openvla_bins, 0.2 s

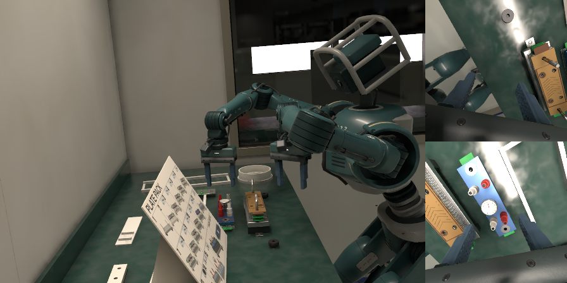R 28 136 1530, 8 97 21, -96 2 27, 70. L 233 122 1359, 8 97 21, -78 -7 62, 66. Base. Camera 1365, -8 -97 -21

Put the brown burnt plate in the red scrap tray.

124 115 135 130 157 135 162 123 128 134 130 156 134 154 128 128 128
